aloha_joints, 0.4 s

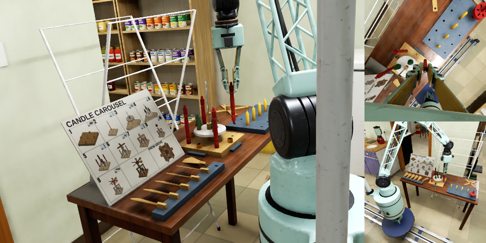R joints 62 26 107 -1 46 11, 360 -620 228, 0 -2 -100, -95 -30 0, 16. Torso joints 25. Base. Camera -14 801 579, 37 -87 -31, -93 -36 -11
[1.079, 0.453, 1.876, -0.010, 0.799, 0.197, 0.09, 0.025, 0.000, 0.000, 0.000]

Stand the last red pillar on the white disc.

[1.060, 0.462, 1.946, 0.002, 0.743, 0.200, 0.00, 0.025, 0.000, 0.000, 0.000]
